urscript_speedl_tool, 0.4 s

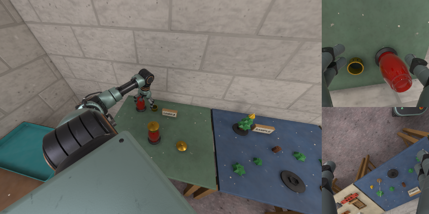R 526 242 -226, 0 100 0, -68 0 74, 126, tips 0 -75 146, 12 74 147, -12 74 147. L -123 590 583, -17 98 3, -95 -17 27, 96, tips 0 57 145, 12 -56 146, -12 -55 146. Base. Head 47 47. Camera 740, 0 73 69, 100 0 0

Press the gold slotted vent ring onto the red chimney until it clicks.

speedl(in_tool([0.000, -0.001, 0.000, 0.00, 0.00, 0.00]), a=5) # right
rq_move(0) # right
set_thumb([0.000, 0.000, 0.000]) # right
set_index([0.000, 0.000, 0.000]) # right
set_middle([0.000, 0.000, 0.000]) # right
speedl(in_tool([-0.035, -0.057, 0.041, -0.02, -0.18, -0.67]), a=5) # left
rq_move(60) # left
set_thumb([0.000, 0.000, 0.000]) # left
set_index([0.000, 0.000, 0.000]) # left
set_middle([0.000, 0.000, 0.000]) # left
set_base([0.000, 0.000, 0.000])
set_head([0.00, 0.00])
